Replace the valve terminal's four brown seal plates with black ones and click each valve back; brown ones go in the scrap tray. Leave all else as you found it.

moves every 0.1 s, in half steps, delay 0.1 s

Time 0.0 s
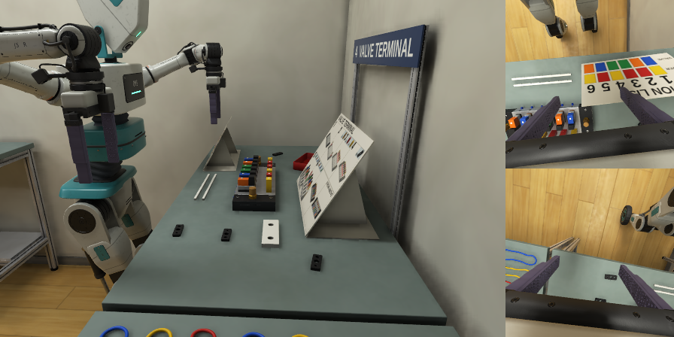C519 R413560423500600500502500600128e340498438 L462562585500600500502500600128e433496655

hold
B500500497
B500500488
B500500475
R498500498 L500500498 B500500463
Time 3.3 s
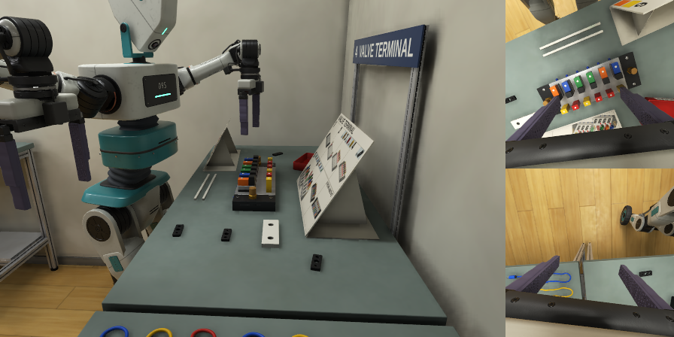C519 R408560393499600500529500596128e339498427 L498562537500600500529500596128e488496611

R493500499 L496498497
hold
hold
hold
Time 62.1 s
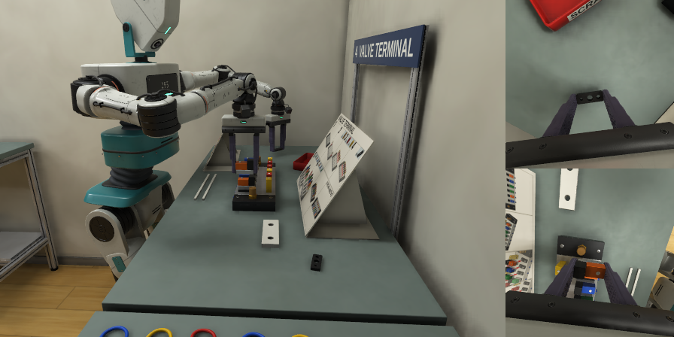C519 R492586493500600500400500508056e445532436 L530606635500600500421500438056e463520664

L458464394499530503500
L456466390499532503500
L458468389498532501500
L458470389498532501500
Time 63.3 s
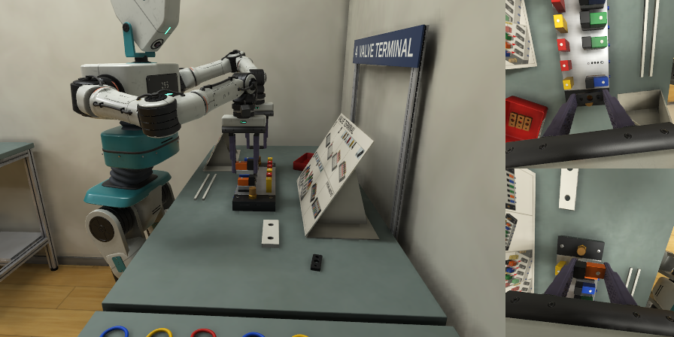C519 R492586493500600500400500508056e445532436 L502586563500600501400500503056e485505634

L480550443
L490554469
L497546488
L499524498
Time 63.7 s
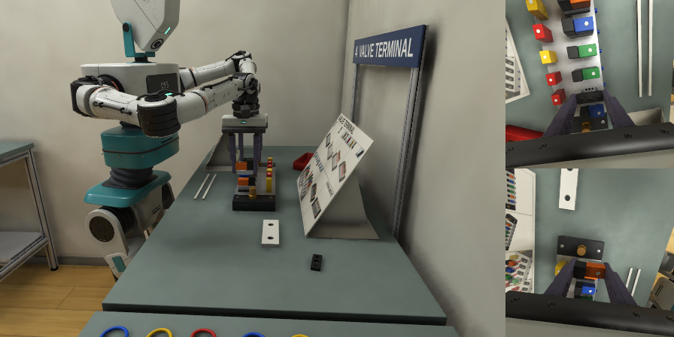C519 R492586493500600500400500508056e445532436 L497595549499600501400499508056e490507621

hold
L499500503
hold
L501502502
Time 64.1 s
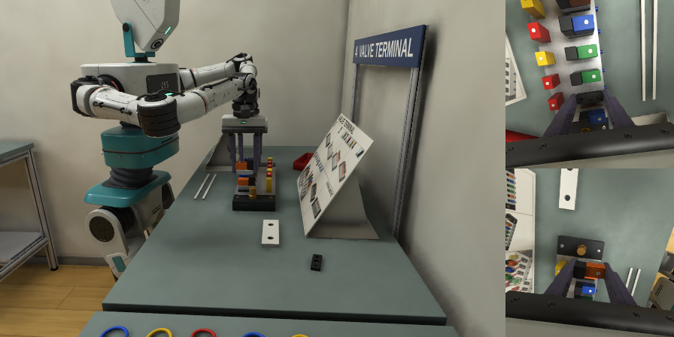C519 R492586493500600500400500508056e445532436 L497598549500600500400500508056e491508621

L501506502
L501512502
L502516499
L502518499
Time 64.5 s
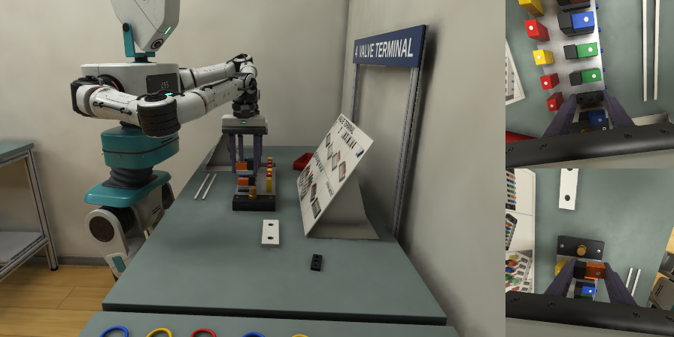C519 R492586493500600500400500508056e445532436 L497600550500600500400500508056e491509621

L500520500
L499520498
L500518500
L500512500
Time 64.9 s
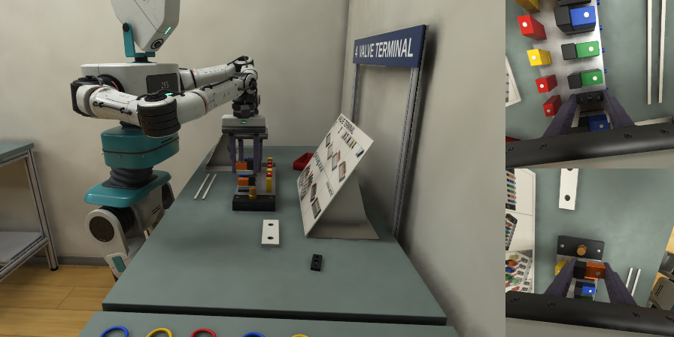C519 R492586493500600500400500508056e445532436 L497604549500600500400500508056e492511620

hold
hold
L498500501
hold
L500500500500500500517
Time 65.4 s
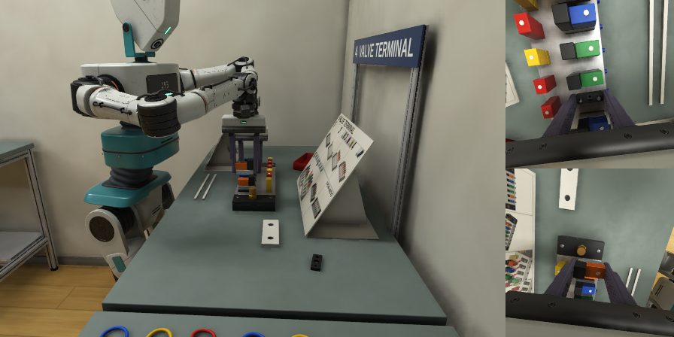C519 R492586493500600500400500508056e445532436 L497605549500600500400500508056e492512620

hold
hold
hold
L500496500
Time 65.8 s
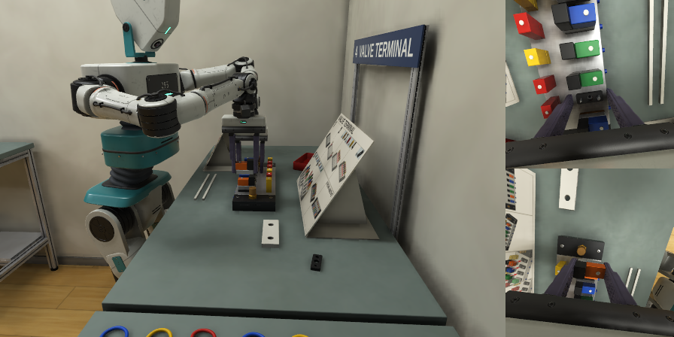C519 R492586493500600500400500508056e445532436 L497605549500600500400500508073e492512620

L501470502
L500442504
L501426517
L504428536e477462540
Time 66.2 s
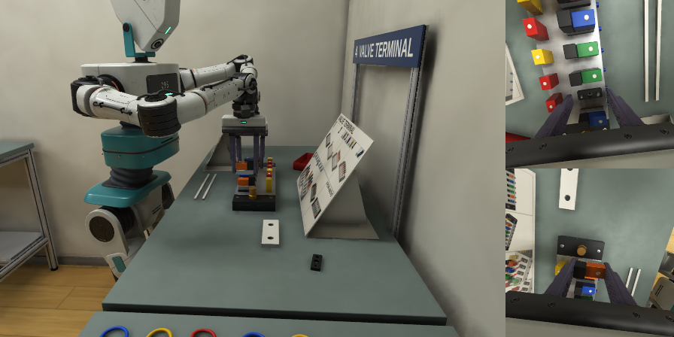C519 R492586493500600500400500508056e445532436 L497599550500600500400500508073e491509621

L504450560
R500500504 L506476583
R504500531 L507490603
R506498564 L510496615
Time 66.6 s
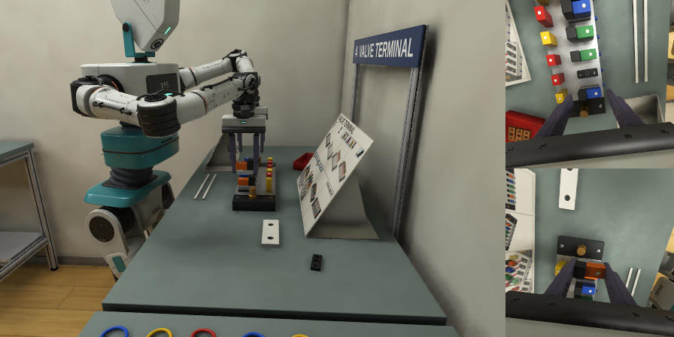C519 R492586494500600500400500508056e445532436 L498588562500600500400500508073e484505635

R507498594 L510498619
R509498613 L508498620
R511498621 L509496617e425528575
R511500621 L509496611
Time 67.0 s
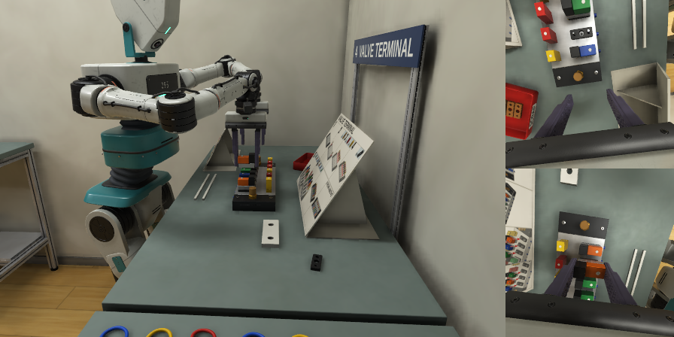C519 R494586513499600500400499508056e455532451 L500587588500600499400500508073e470511657

R510504619 L508498587
R509508616 L505500562
R507526594e513500583 L504498531
R508546567 L502498510
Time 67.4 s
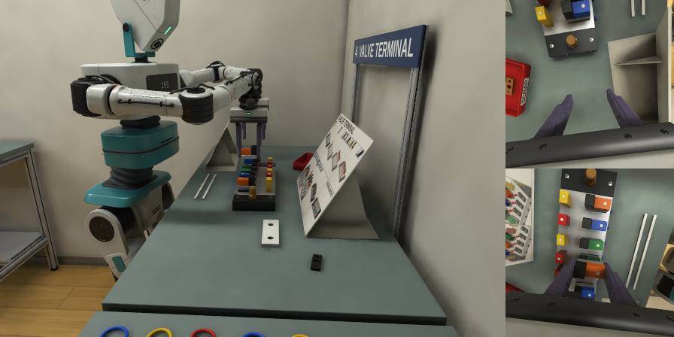C519 R496587540499600500400499508056e462531474 L502586608500600499400500508073e456518668

R506550537
R502542514
R501524502
hold
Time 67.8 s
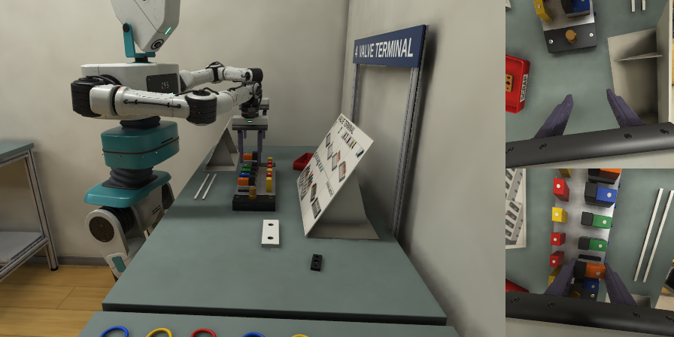C519 R497597550500600500400500508056e462535483 L502586609500600500400500508073e456518668

hold
hold
R500506500
R500514500
R501518502
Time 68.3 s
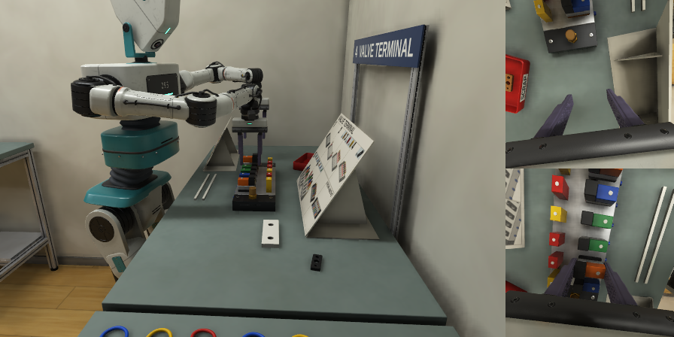C519 R497598549500600500400500508056e462535483 L502586609500600500400500508073e456518668

R501518502
R500520500
R500520500
R500512500
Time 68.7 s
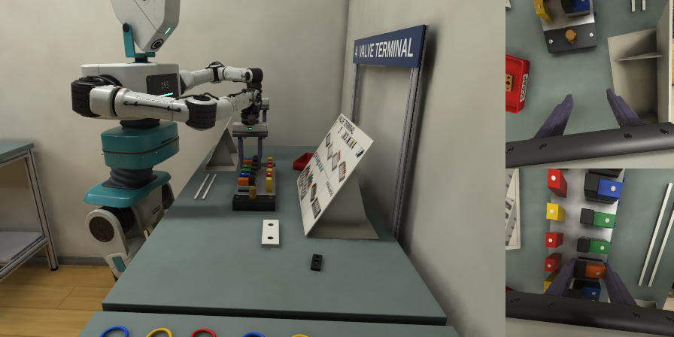C519 R497603550500600500400500508056e462538483 L502586609500600500400500508073e456518668

R500508500
R500506500
R500502500
R500500500
R500498500 L500500500
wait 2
R500498500500500500516
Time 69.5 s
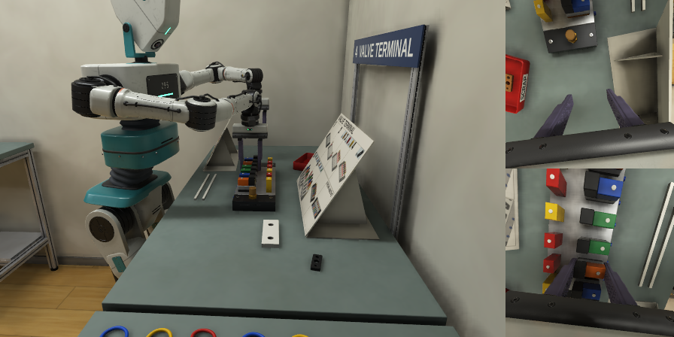C519 R497603550500600500400500508056e462538483 L502586609500600500400500508073e456518668

hold
hold
hold
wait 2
R500486500
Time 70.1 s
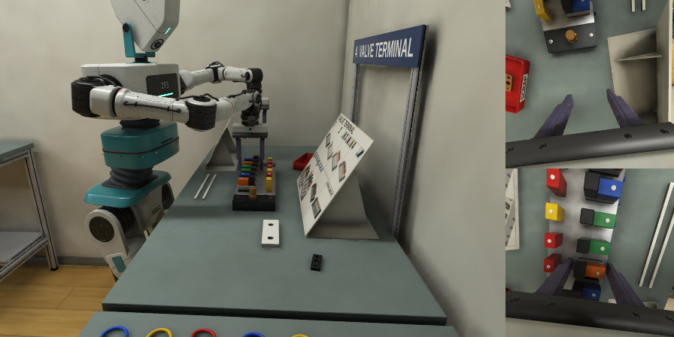C519 R497603550500600500400500508072e462538483 L502586609500600500400500508073e456518668

R500460500
R498444492
R497444479
R495452452 L499502483
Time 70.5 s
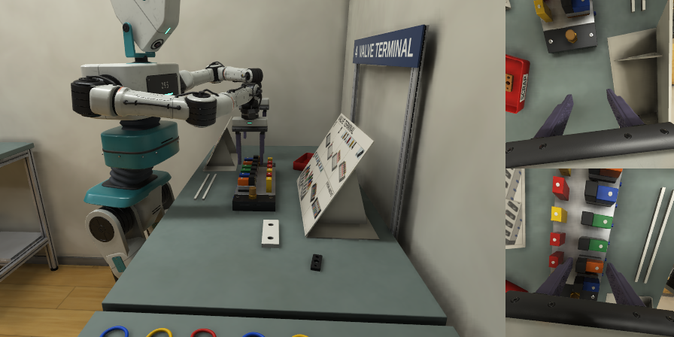C519 R497595549500600500400500508072e462534482 L502586609500600500400500508073e456518668

R494462418e493482426 L496504455
R493472397e486488409 L494504423
R490482392e477496405 L493508397
R490492392e471496407 L491510384
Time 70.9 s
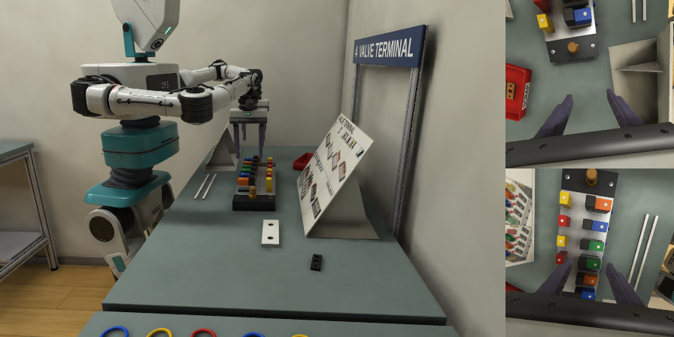C519 R496586533501600500400500508072e461531467 L501587600500600500400500508073e462514664

R490496392 L488510382e574464414
R493498406 L490510385
R492504433 L492512391
R495508462 L492526413
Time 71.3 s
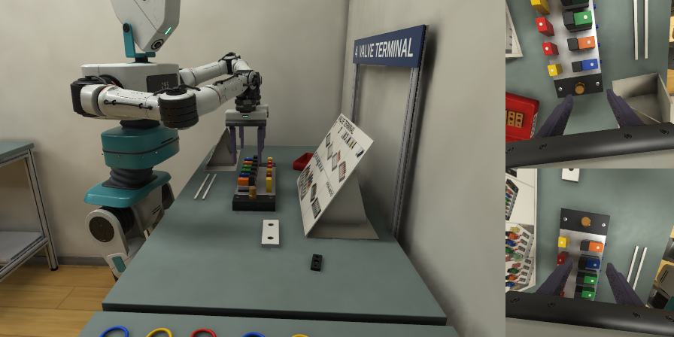C519 R494585510501600501400501508072e453530447 L499589574500600501400499508073e479507644

R500504487 L496538449
L500546478
L501548493
L502540499
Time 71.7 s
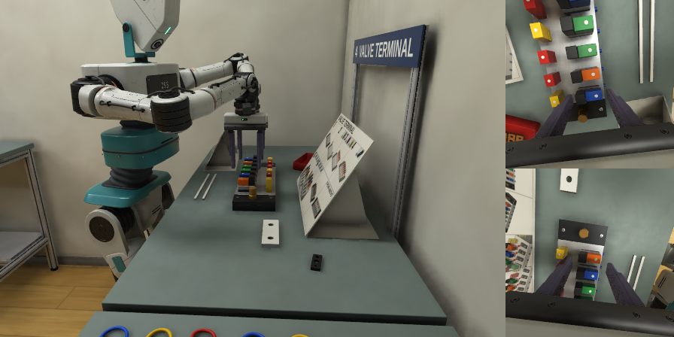C519 R493586505500600500400500508072e451531444 L498597561499600501400499508073e487508632

L500524500
L500510500499500498473
hold
hold
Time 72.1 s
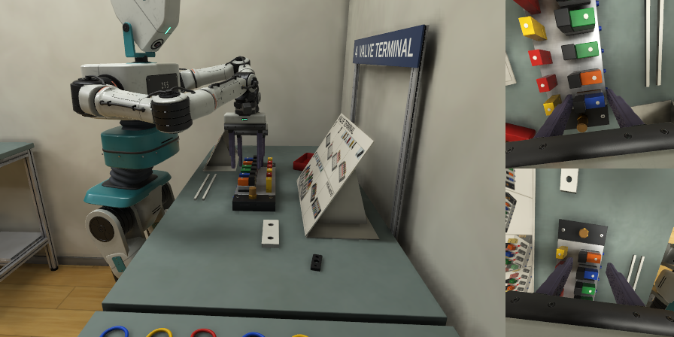C519 R493586505500600500400500508072e451531444 L498603561500600500400500508073e488511631

L500500500
hold
hold
hold
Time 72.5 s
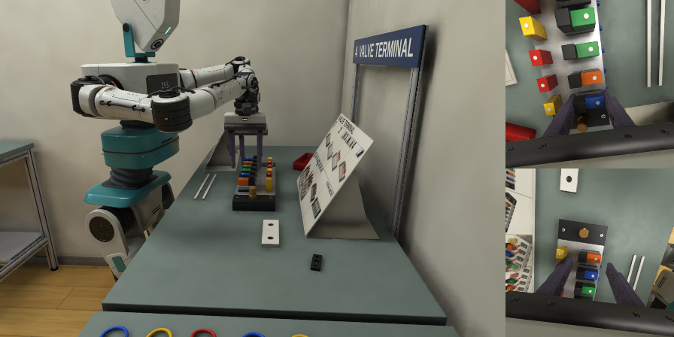C519 R493586505500600500400500508072e451531444 L498603561500600500400500508056e488511631

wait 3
L500484500
L502468504e493480508
L508454516e486476518
L515452537e478480533
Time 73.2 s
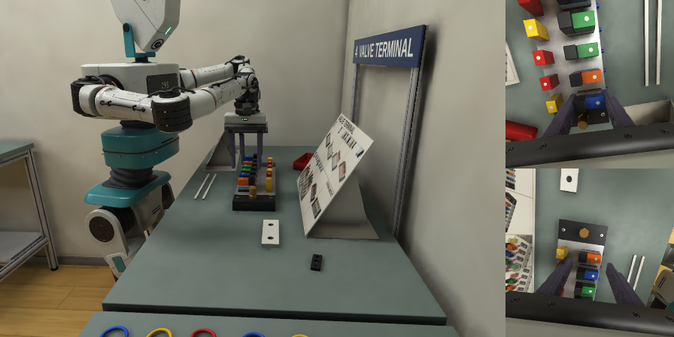C519 R493586505500600500400500508072e451531444 L498599561500600500400500508056e487509632

R500500500 L531460569
L545476598
L549502607501500502500
L547528599
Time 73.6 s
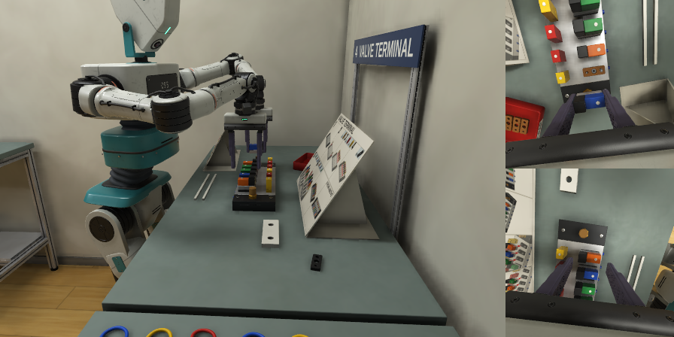C519 R493586505500600500400500508072e451531444 L505591575500600499400500508056e479508645

L536562576
L522584551e493530514
L512582525e504524500
L504564509e508518494
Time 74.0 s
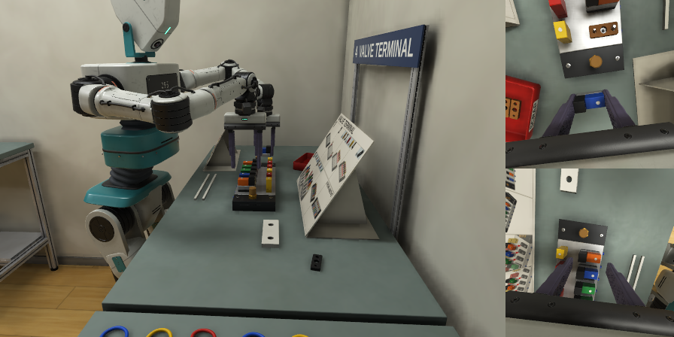C519 R493586505500600500400500508072e451531444 L513603593499600500400499508056e474516654

L501540502e506512495
L500520500499500498516e503502496
L500508500e500502500
hold
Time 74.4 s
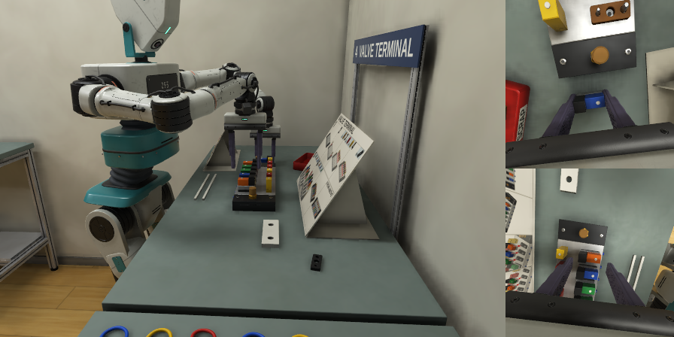C519 R493586505500600500400500508072e451531444 L513613594500600500400500508056e475518653

L500502500
hold
hold
L500470500
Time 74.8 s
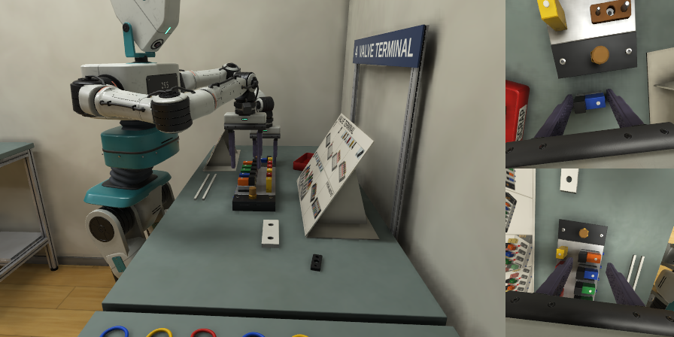C519 R493586505500600500400500508072e451531444 L513614594500600500400500508072e475518653

L499442498
L494430487
L486430471
L476444445
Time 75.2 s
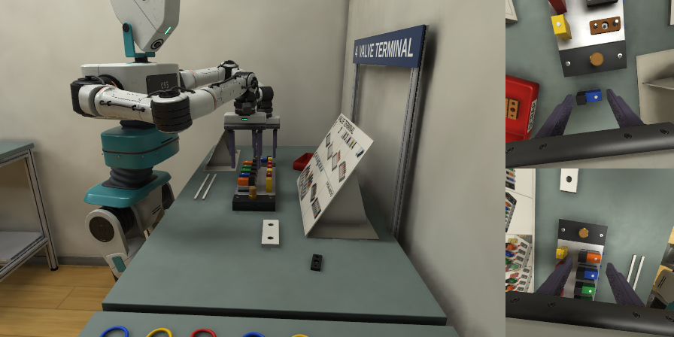C519 R493586505500600500400500508072e451531444 L512601592500600500400500508072e474516654

L465460421e531468454
L458470407e539468442
L457474405e540474435
L460488417e534480437
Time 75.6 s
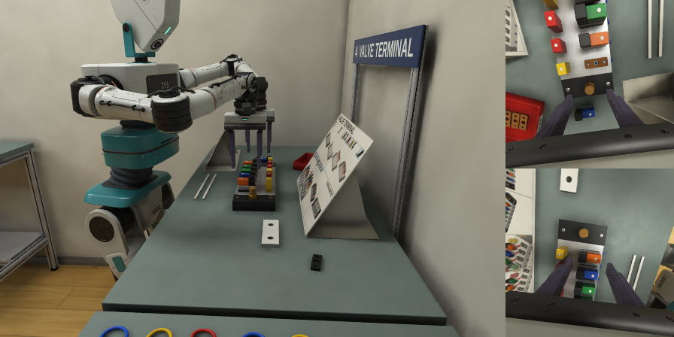C519 R493586505500600500400500508072e451531444 L504592574500600500400500508072e479509645

L469506435
L479530457
L489550477
L495554489
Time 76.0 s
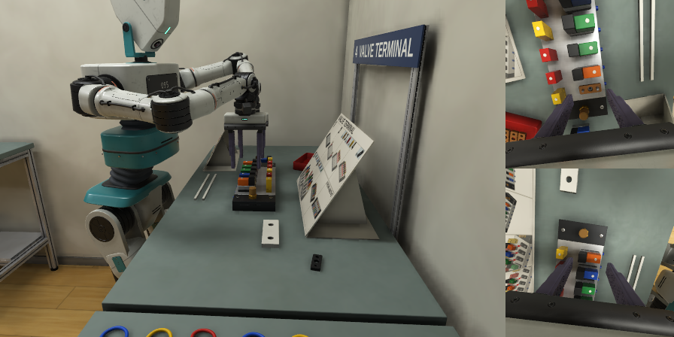C519 R493586505500600500400500508072e451531444 L498596561500600500400500508072e486507633

L498546496
L500530500
L501516502500500500473
L501508502
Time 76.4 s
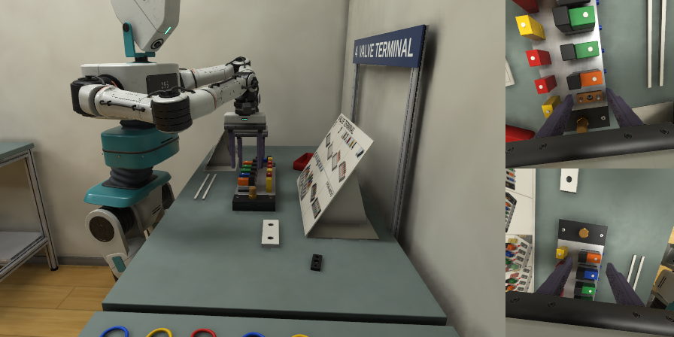C519 R493586505500600500400500508072e451531444 L498605561500600500400500508072e488512631

hold
hold
L500500500
hold
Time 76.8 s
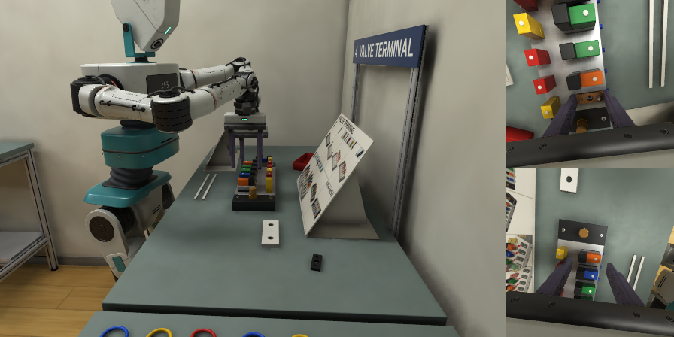C519 R493586505500600500400500508072e451531444 L498605561500600500400500508056e488512631

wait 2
L500486500
L500470500
L503452501e491474509
L512442506e488472512
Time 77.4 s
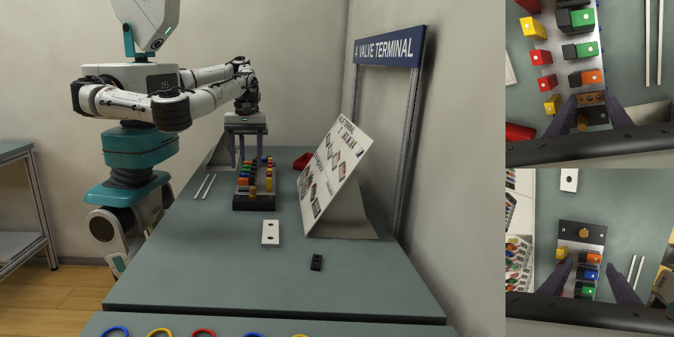C519 R493586505500600500400500508072e451531444 L498601561500600500400500508056e488511631

L531444518e485478520
L556452533500496500500e484486523
L580470546500476500500
L595488555500454500500
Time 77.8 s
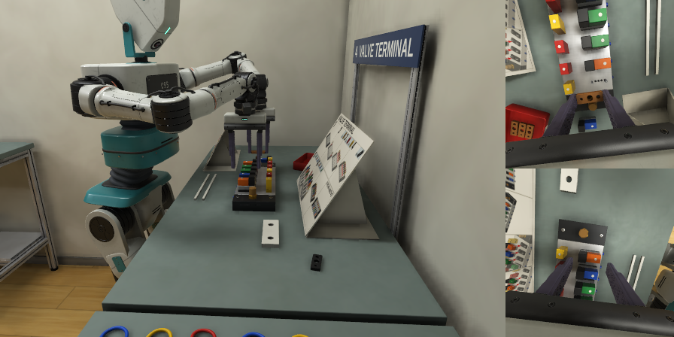C519 R493586505500600500400500508072e451531444 L507589566500600500400500504056e485506635

L601504558502438499500
L602514560502428499500
L601518558501424497500
L599520559501424497500e512510483
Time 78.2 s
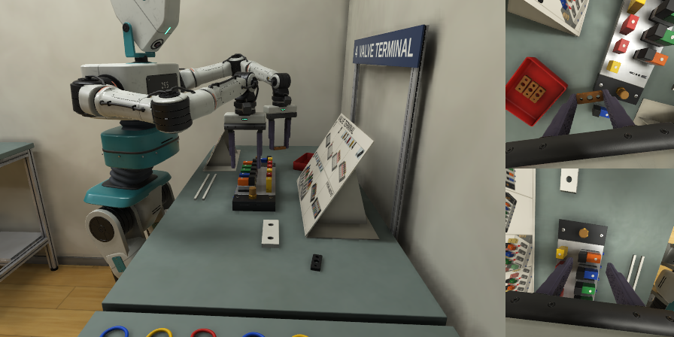C519 R493586505500600500400500508072e451531444 L530590579499600500410499456056e484509638

L599526559501426497500
L597536556501432497500
L585554548501452497500
L569568538503476496500
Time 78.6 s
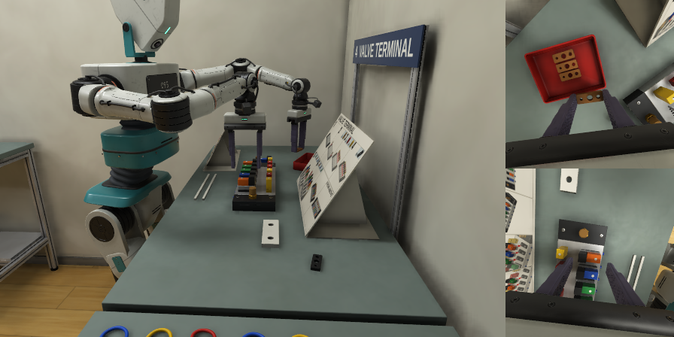C519 R493586505500600500400500508072e451531444 L551597592499600499444498417056e488513632

L542568522503490496500
L520560508
L507542501
L502522499500500500517
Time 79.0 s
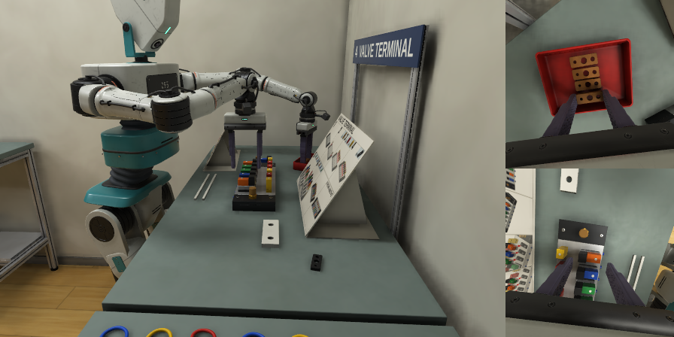C519 R493586505500600500400500508072e451531444 L559611596500600500451500413056e492523625

L499510498500500500500
hold
hold
L500500500
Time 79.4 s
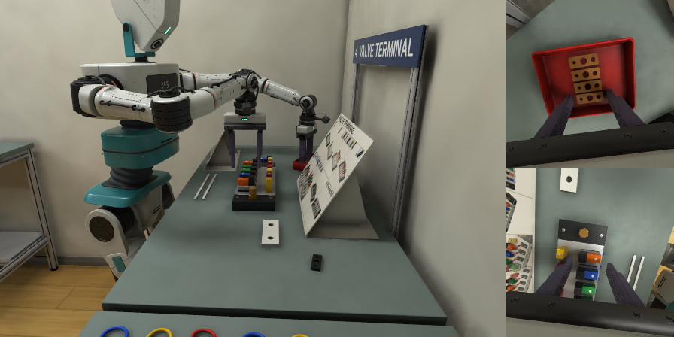C519 R493586505500600500400500508072e451531444 L559613596500600500451500413073e492524624

hold
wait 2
R493500468 L497468493
R487500431 L490438483
R481498400 L470430455
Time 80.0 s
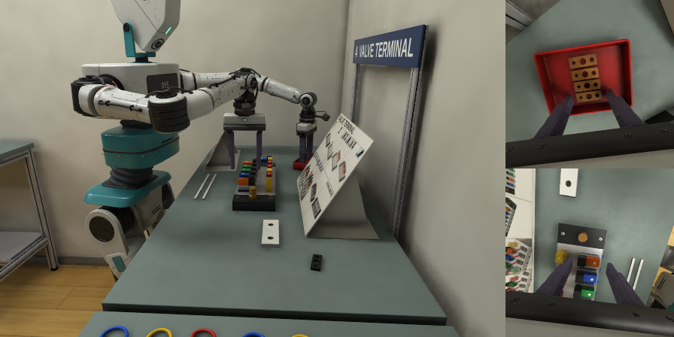C519 R492586500500600500400500508072e449531442 L558608595500600500451500413073e492523625

R478498384 L453440429
R475498379 L453456429e497462495
R478498384 L464474444e499472489
R482500407 L481488469
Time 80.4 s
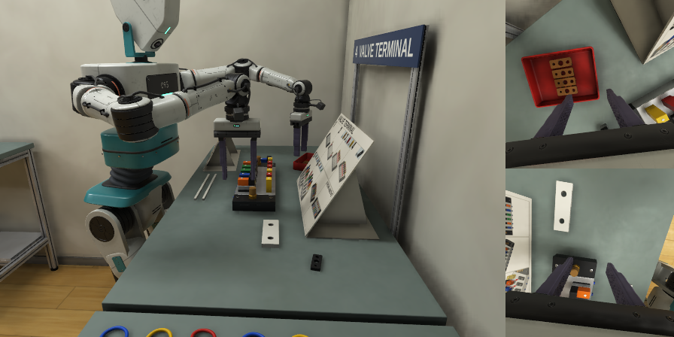C519 R487585475500600500400500508072e435531426 L549596581501600500451501413073e490514626

R487500435
R493500468
hold
hold
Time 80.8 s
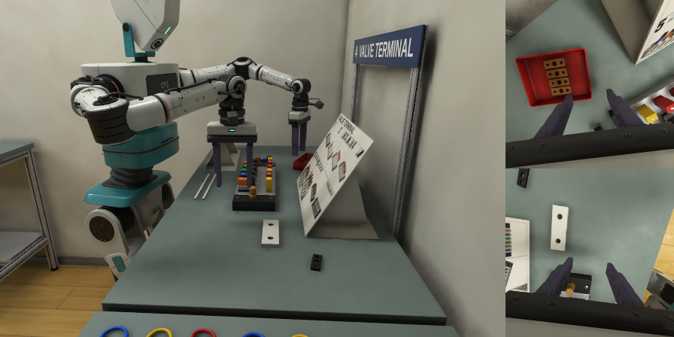C519 R485585463500600500400500508072e425531419 L548595579500600500451500413073e490512625

hold
B500500504
B500500515
B500500530
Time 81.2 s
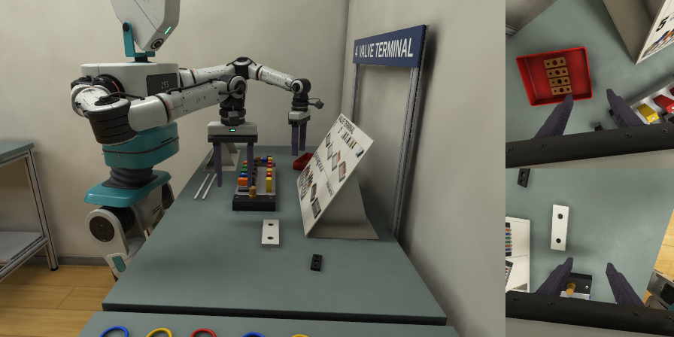C519 R486586464500600500400500507072e426531419 L547595581500600500452500412073e490512626

L499502503 B500500545
R502498504 L500502504 B500500557
L500500504 B500500564
R501500502 B500500567
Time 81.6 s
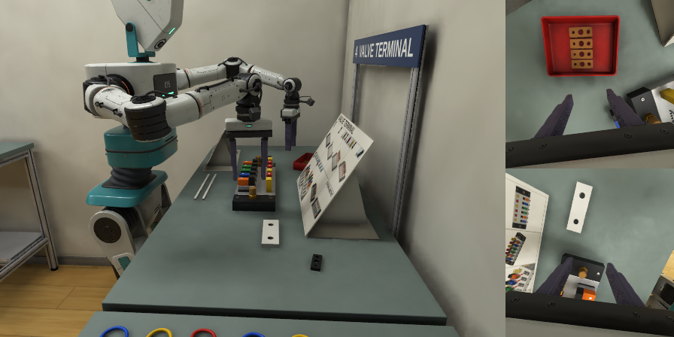C519 R497585479500600500400500492072e442531425 L540596604500600500465500406073e479512638

B500500566
B500500561
B500500552
B500500540
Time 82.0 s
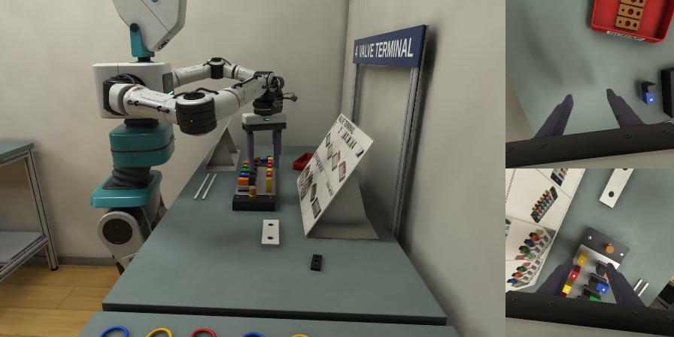C519 R508585502500600500404500473072e466531438 L526595633500600500484500401073e458512655

R500500498 B500500526
L502500496 B500500511
R500500496
hold
